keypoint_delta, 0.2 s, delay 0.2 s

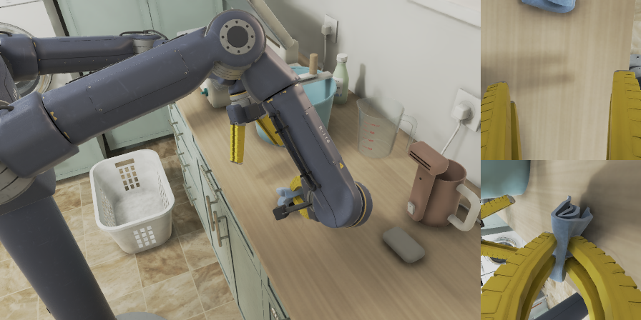R 96 669 696, -22 59 78, 16 81 -57, 7. L 3 674 858, 22 90 -37, -86 0 -51, 110. Camera 740, -5 63 78, 100 7 0

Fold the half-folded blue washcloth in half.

R510513462505521486505511488
